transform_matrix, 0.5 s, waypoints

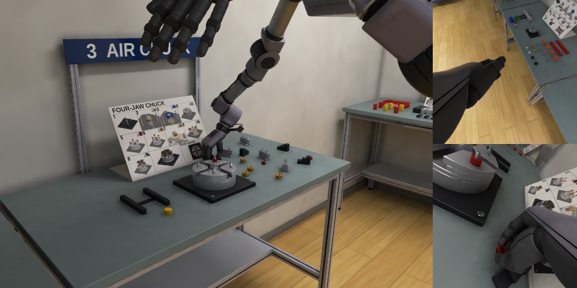R 231 -563 864, 0 0 -100, 94 34 0, 12, tips 16 32 124, 22 59 125, 5 58 125, -11 40 64, -27 38 58. L 447 331 1402, -6 -50 -87, -78 -52 35, 29, tips 55 -104 74, 30 -143 97, 5 -154 102, -20 -144 98, -44 -120 88. Base. Camera 556 882 1410, -22 -93 -30, -97 23 1
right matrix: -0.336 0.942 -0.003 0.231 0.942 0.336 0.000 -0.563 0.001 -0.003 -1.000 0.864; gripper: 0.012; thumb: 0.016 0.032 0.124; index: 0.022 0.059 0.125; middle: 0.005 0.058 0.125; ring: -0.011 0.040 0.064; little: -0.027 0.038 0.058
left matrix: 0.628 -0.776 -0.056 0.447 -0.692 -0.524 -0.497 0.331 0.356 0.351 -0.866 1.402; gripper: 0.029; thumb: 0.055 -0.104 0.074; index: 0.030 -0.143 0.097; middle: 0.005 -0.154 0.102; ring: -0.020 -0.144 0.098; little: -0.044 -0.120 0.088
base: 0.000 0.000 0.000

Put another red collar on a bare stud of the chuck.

right matrix: -0.343 0.939 0.000 0.236 0.939 0.343 0.001 -0.553 0.001 0.001 -1.000 0.896; gripper: 0.000; thumb: 0.016 0.044 0.120; index: 0.022 0.054 0.124; middle: 0.005 0.053 0.123; ring: -0.011 0.041 0.059; little: -0.027 0.038 0.054
left matrix: 0.628 -0.776 -0.056 0.447 -0.692 -0.524 -0.496 0.331 0.356 0.350 -0.866 1.402; index: 0.031 -0.143 0.097; middle: 0.005 -0.153 0.102; little: -0.045 -0.122 0.085
